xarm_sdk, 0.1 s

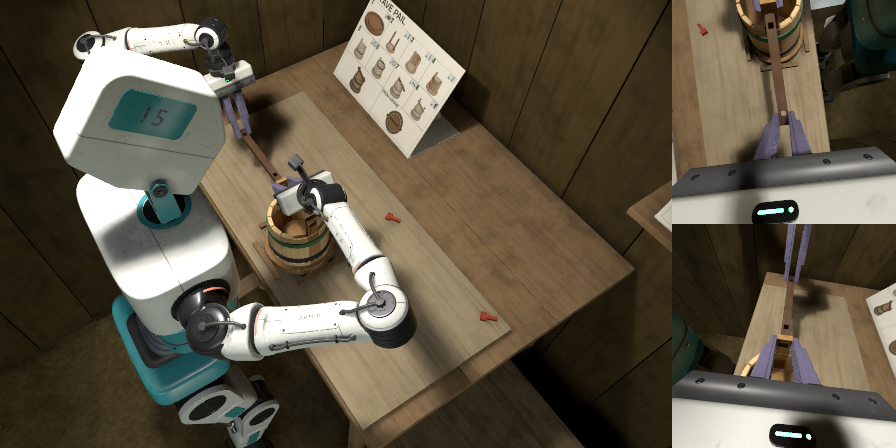R 352 75 199, -1 76 -64, 100 1 0, 27. L 351 286 197, 0 -32 -95, -100 -1 0, 17. Base. Camera 2 -705 1299, 30 47 -83, 84 -54 0
right.set_servo_cartesian([352.3, 75.4, 198.7, -179.6, -49.9, 90.6])
right.set_gripper_position(177)
left.set_servo_cartesian([350.6, 286.0, 197.4, 179.8, -18.5, -89.1])
left.set_gripper_position(112)
base.move(0.0, 0.0, 0.0)

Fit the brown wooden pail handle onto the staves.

right.set_servo_cartesian([352.2, 75.4, 198.8, -179.7, -49.9, 90.6])
right.set_gripper_position(0)
left.set_servo_cartesian([350.9, 279.9, 197.4, 179.8, -18.5, -89.2])
left.set_gripper_position(1)
